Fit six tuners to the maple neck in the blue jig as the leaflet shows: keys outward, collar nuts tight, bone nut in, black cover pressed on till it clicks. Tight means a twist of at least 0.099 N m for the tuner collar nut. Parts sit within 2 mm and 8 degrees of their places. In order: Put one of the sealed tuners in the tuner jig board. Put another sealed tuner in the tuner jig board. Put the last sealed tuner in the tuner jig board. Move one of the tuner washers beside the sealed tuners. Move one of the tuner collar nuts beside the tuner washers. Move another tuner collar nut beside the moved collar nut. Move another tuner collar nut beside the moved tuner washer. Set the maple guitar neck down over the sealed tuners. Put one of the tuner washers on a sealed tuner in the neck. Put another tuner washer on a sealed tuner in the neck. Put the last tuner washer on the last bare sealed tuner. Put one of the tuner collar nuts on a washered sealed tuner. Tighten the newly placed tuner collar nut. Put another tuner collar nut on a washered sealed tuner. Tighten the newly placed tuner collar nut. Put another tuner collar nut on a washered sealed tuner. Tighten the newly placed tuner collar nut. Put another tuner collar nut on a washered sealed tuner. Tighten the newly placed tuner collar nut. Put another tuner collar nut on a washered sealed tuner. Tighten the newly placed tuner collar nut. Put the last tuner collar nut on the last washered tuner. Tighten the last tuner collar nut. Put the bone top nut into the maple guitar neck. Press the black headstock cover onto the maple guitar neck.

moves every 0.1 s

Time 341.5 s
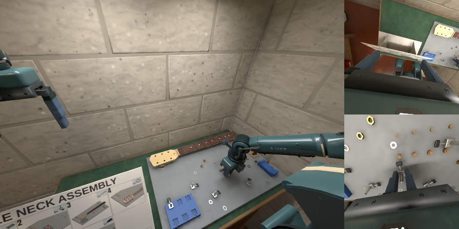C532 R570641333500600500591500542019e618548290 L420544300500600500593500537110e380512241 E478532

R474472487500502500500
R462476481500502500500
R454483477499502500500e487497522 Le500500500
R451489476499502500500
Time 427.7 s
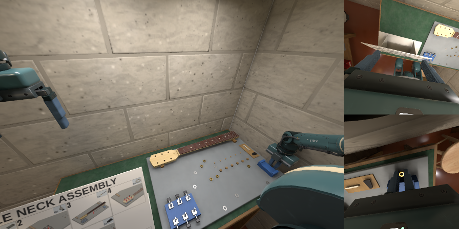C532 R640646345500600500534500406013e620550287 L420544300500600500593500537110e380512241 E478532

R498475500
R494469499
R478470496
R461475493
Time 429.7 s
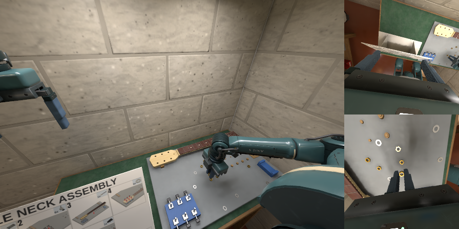C532 R545639330500600500534500406013e611562298 L420545300500600500593500537110e380512241 E478532

R475522495
R484521497
R492516498
R497511499
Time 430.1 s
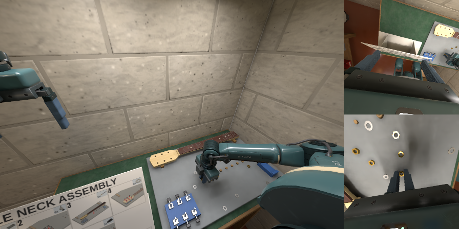C532 R539646328500600500534500406013e605570301 L420545300500600500593500537110e380512241 E478532

R499506500
hold
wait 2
R500501500
R500502500
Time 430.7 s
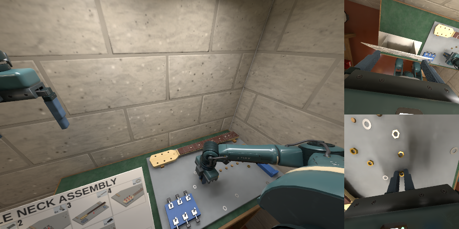C532 R539648329500600500534500406013e605571301 L420545300500600500593500537110e380512241 E478532

R500504500
R500504500
R500504499
R500504500
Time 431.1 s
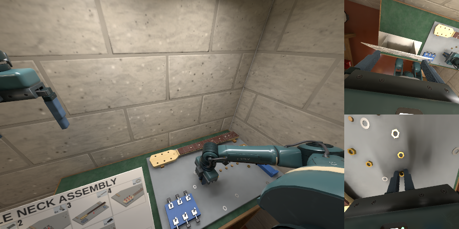C532 R539649328500600500534500406013e605572301 L420545300500600500593500537110e380512241 E478532

R500503500
R500500500
hold
hold
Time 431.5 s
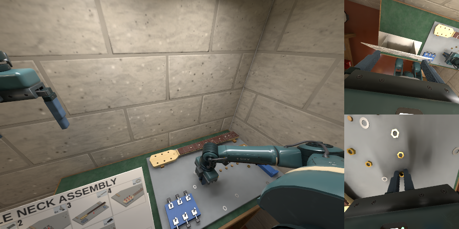C532 R539649328500600500534500406012e605572301 L420545300500600500593500537110e380512241 E478532

R500500500500500500504
hold
hold
R500500500500500500514
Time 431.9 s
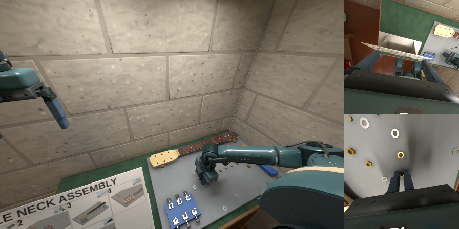C532 R539649328500600500534500406012e605572301 L420545300500600500593500537110e380512241 E478532

R500500500500500500511
hold
hold
hold
hold
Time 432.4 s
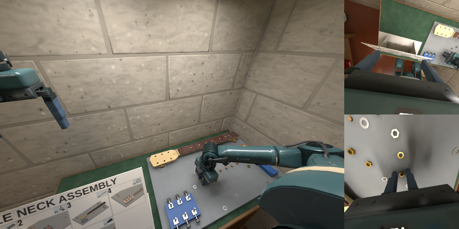C532 R539649328500600500534500406023e605572301 L420545300500600500593500537110e380512241 E478532

R500493500
R501486502
R502477509
R503472518500500500540
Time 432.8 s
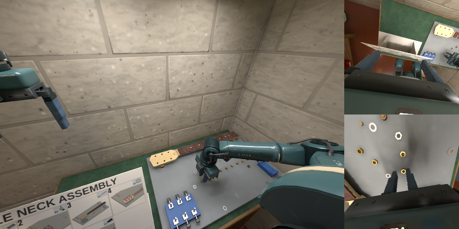C532 R540642331500600500534500406024e606570301 L420545300500600500593500537110e380512241 E478532

R504472532500500500540
R506476545500500500539
R507482554
R508487557501499499500
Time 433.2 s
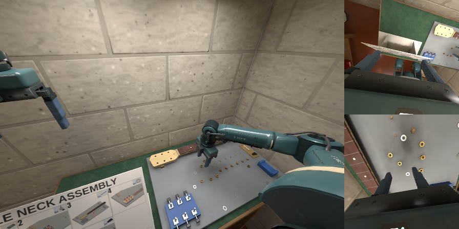C532 R542633349500600499534500406060e603567305 L420545300500600500593500537110e380512241 E478532

R508492557
R508496557
R507501552
R506504545
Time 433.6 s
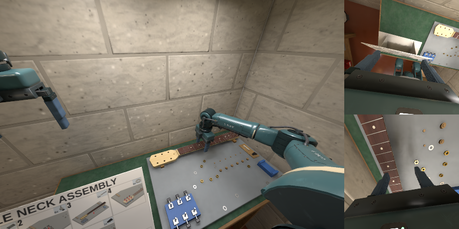C532 R546632371499600499534499406068e593569313 L420545300500600500593500537110e380512241 E478532

R505507536501500499500
R504510528
R502511517
R501511507
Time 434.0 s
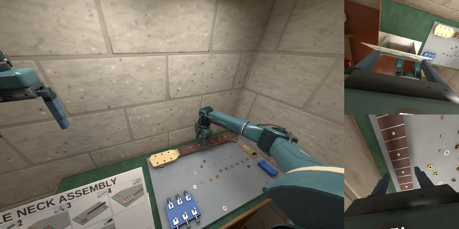C532 R547636381500600499534499406068e585571318 L420545300500600500593500537110e380512241 E478532

R501507502
hold
hold
hold
R500503499500500500492
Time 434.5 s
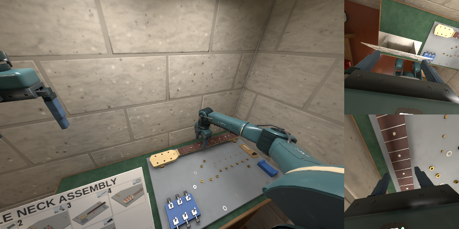C532 R547637381500600500534500406068e584571318 L420545300500600500593500537110e380512241 E478532

R500506498
R500510497
R500512498
R500513499
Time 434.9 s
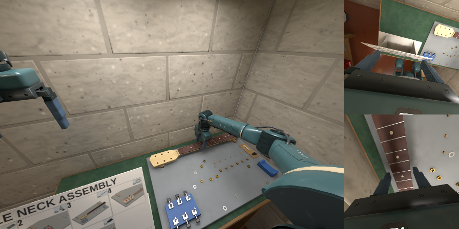C532 R547641380500600500534500406060e584573317 L420545300500600500593500537110e380512241 E478532

R500512500
R500509500
R500506500
R500503500
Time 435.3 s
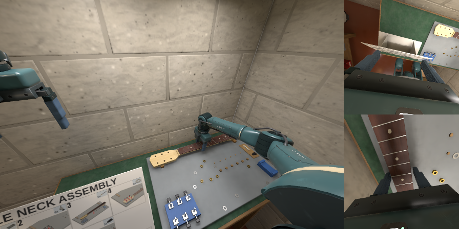C532 R547645380500600500534500406060e583574317 L420545300500600500593500537110e380512241 E478532

hold
R500500500
R500500500500500500470
hold
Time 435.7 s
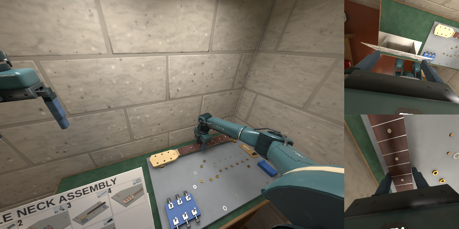C532 R547645380500600500534500406050e583574317 L420545300500600500593500537110e380512241 E478532

hold
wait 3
R500496500
R501491499
R502484496
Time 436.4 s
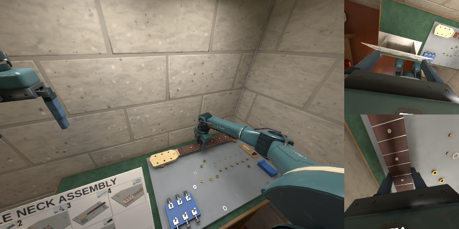C532 R547644380500600500534500406048e584574317 L420545300500600500593500537110e380512241 E478532

R503480491
R506480481
R510484471
R514487463
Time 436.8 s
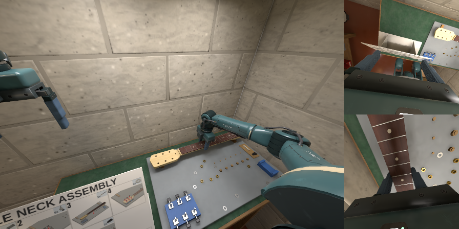C532 R550637373500600500534500406048e593570313 L421545300500600500593500537110e380512241 E478532

R516489458499500501500
R517491456
R517493455
R516494455
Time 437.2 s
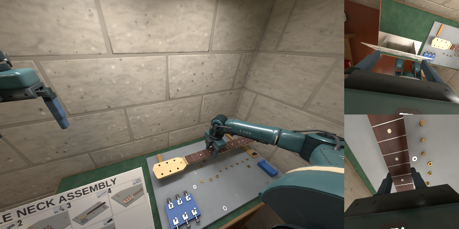C532 R556633355500600500534500406048e607564302 L420545300500600500593500537110e380512241 E478532

R516495455
R516496456
R516497457499501500500
R514498462
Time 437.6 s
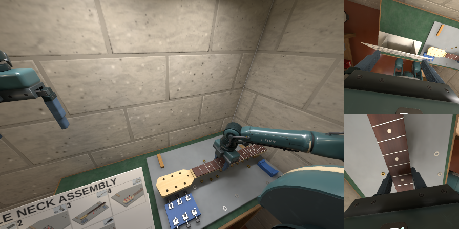C532 R563631338500600501534500406048e617553292 L420545300500600500593500537110e380512241 E478532

R513499465
R511499470
R509499475
R507500480
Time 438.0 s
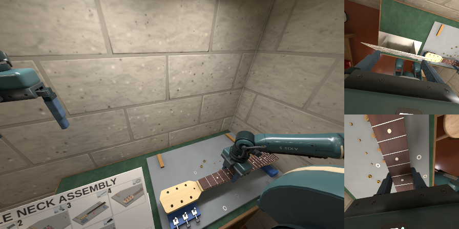C532 R567632325501600500534500406048e621545284 L420545300500600500593500537110e380512241 E478532

R506502484499500501500
R504503489
R502503494500500500500
R501501498
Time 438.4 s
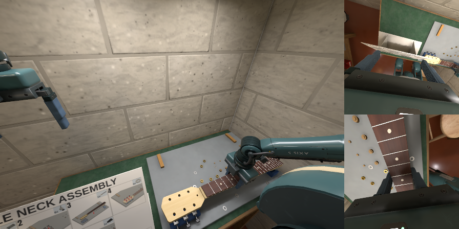C532 R569633320500600500534500406048e622541282 L420545300500600500593500537110e380512241 E478532

hold
hold
R501500500
R502502500
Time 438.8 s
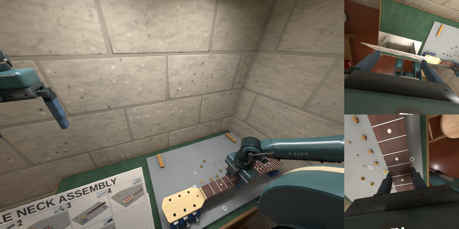C532 R569634320500600500534500406048e622541282 L420545300500600500593500537110e380512241 E478532

R501503500
R500503500
R500503500
R500503500
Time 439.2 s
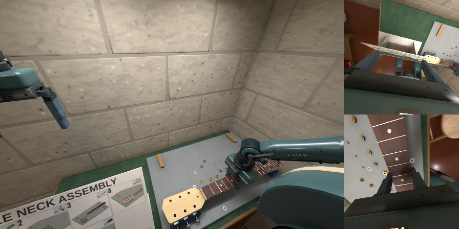C532 R570636320500600500534500406048e622542283 L420545300500600500593500537110e380512241 E478532

hold
hold
hold
hold
R500500500
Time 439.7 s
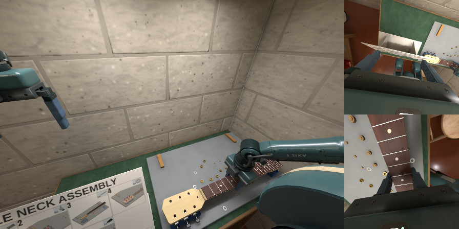C532 R570636320500600500534500406048e622543283 L420545300500600500593500537110e380512241 E478532

R500502500
R499504500
R499504500
R499504500
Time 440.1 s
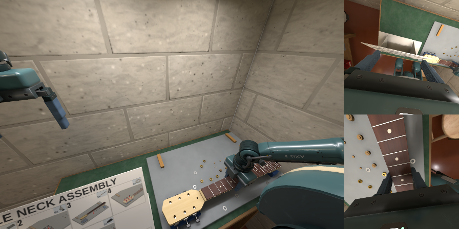C532 R569638320500600500534500406048e621544284 L420545300500600500593500537110e380512241 E478532

R500504500
R500505500
R500505500
R499505499
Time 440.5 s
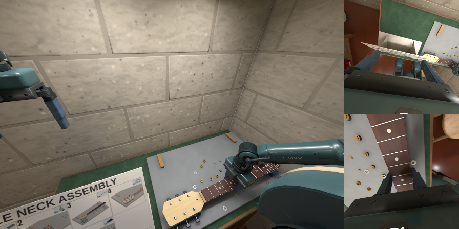C532 R570641320500600500534500406048e621545284 L420545300500600500593500537110e380512241 E478532

R499504499
R499504500
R500499500
hold
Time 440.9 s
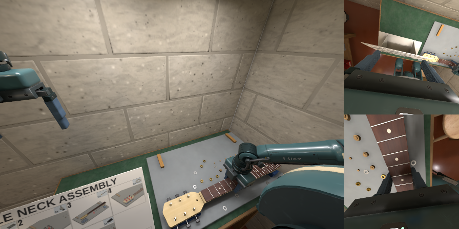C532 R570641320500600500534500406048e621546285 L421545300500600500593500537110e380512241 E478532

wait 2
R499499500
hold
R499498500
R498497499
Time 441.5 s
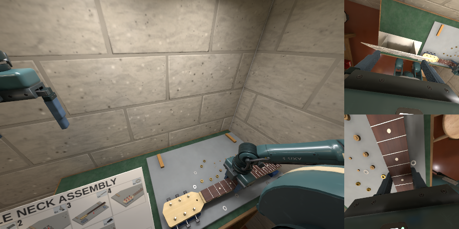C532 R570641320500600500534500406048e621546284 L420545300500600500593500537110e380512241 E478532

R498496499
R498498499
R498501500
R498504500
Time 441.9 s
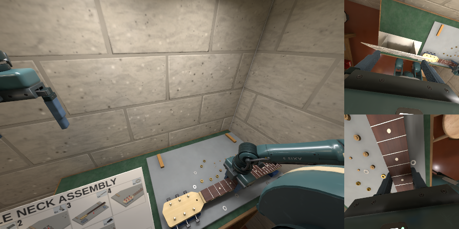C532 R570641320500600500534500406048e621546284 L420545300500600500593500537110e380512241 E478532

R498504499
R499498500
hold
hold
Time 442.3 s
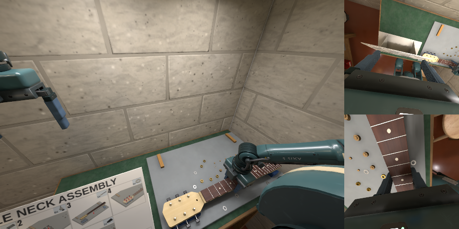C532 R570641320500600500534500406048e621546284 L420545300500600500593500537110e379512241 E478532

R499499499
hold
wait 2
R498497499
R498496499
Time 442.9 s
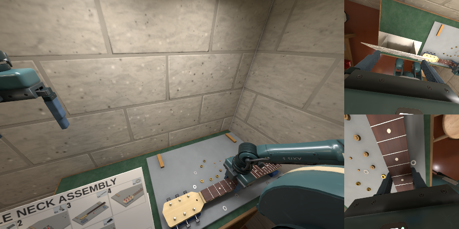C532 R570641320500600500534500406048e621546284 L420545300500600500593500537110e379512241 E478532

R498498499
R498501500
R498503499
R498504499
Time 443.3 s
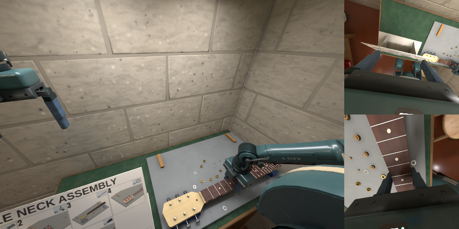C532 R570641320500600500534500406048e621546285 L420545300500600500593500537110e380512241 E478532

R498506499
R499498500
hold
hold
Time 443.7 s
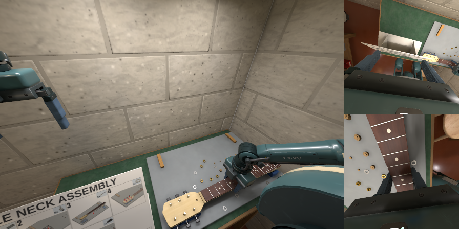C532 R569641320500600500534500406048e621546284 L420545300500600500593500537110e379512241 E478532

R499499499
hold
hold
R498499499
hold
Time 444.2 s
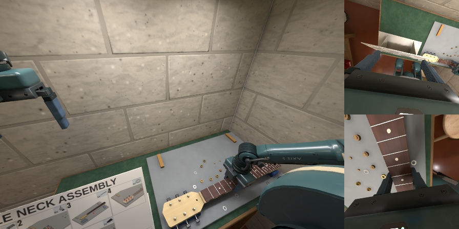C532 R569641320500600500534500406048e621546285 L420545300500600500593500537110e380512241 E478532

R498498500
hold
hold
hold
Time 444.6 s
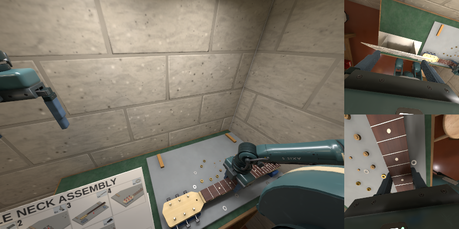C532 R569641320500600500534500406048e621546285 L420545300500600500593500537110e379512241 E478532

R499499499
R499499498500501500500
hold
R499498498
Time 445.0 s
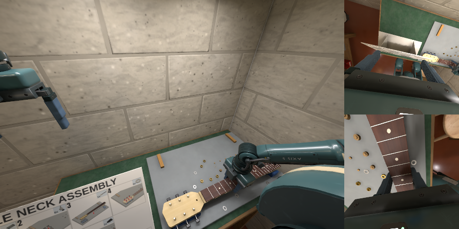C532 R569641320500600500534500406048e621546284 L420545300500600500593500537110e379512241 E478532

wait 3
R499498499
hold
R499499500
hold
R499499499
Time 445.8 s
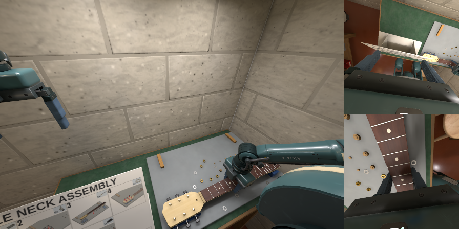C532 R569641320500600500534500406048e621546285 L420545300500600500593500537110e379512241 E478532

R499499499
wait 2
R499498499
R499496499
hold
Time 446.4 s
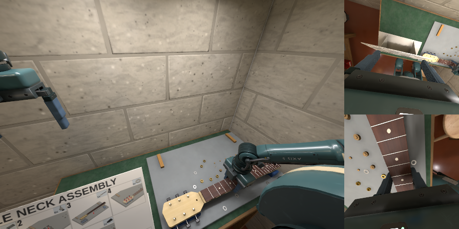C532 R569641320500600500534500406048e621546284 L420545300500600500593500537110e379512241 E478532

R500499499
R500502499
R499503499
R499504499
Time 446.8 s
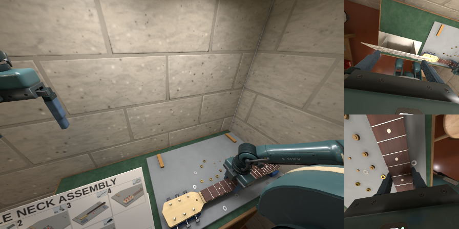C532 R569642320500600500534500406048e621546285 L420545300500600500593500537110e379512241 E478532

R499504499
R500498500
R499497499
hold
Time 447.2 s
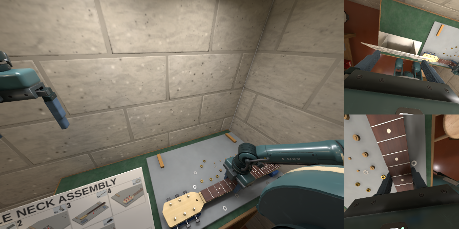C532 R570642320500600500534500406048e621546285 L420545300500600500593500537110e379512241 E478532

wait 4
R498499500
R498499500500500500500
hold
hold
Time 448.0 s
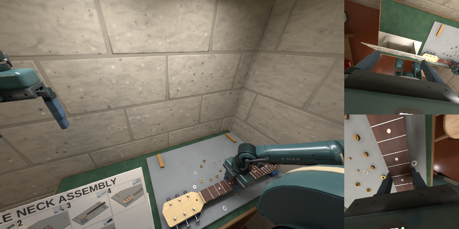C532 R569642321500600500534500406048e621546285 L420545300500600500593500537110e379512241 E478532

R499498499
R499498498500501500500
hold
R499498498
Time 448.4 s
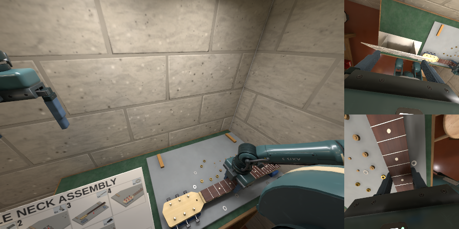C532 R569642320500600500534500406048e621546285 L420545300500600500593500537110e379512241 E478532

hold
R499499498500501500500
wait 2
R499499499
hold
R499499500500500500500
